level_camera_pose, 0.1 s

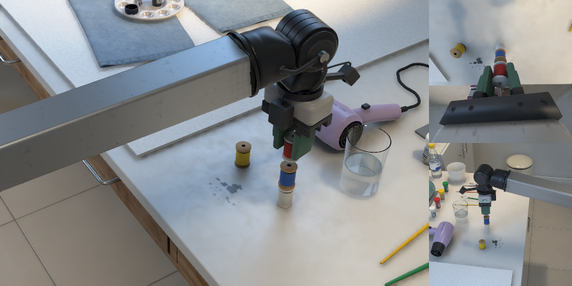R 139 662 807, 0 100 -1, 70 0 -72, 26. Camera 793, 2 64 77, 100 -2 0
R535665452500600499570500428026

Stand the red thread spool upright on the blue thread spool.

R534668452500600499570500428000
